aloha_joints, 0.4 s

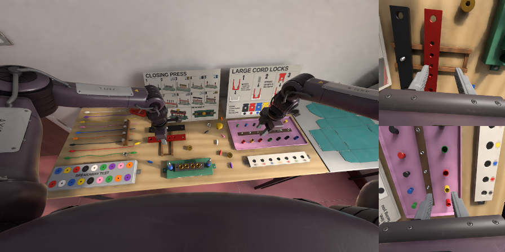R joints 100 62 -122 91 -66 4 26, 475 -386 108, 0 0 -100, -100 -5 0, 37. L joints 93 27 -119 95 -62 0 71, 464 118 75, -1 0 -100, -100 -6 1, 52. Torso joints 790. Base. Head -2 56. Camera 128 -5 689, 55 -1 -83, -3 -100 0
[1.623, 0.467, -2.085, 1.660, -1.076, 0.007, 1.239, 0.47, 1.743, 1.082, -2.133, 1.595, -1.156, 0.072, 0.453, 0.33, 0.790, 0.000, 0.000, 0.000, -0.028, 0.981]

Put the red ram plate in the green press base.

[1.605, 0.425, -2.083, 1.548, -1.069, 0.039, 1.186, 0.47, 1.743, 1.083, -2.133, 1.596, -1.156, 0.071, 0.454, 0.33, 0.790, 0.000, 0.000, 0.000, -0.030, 0.981]
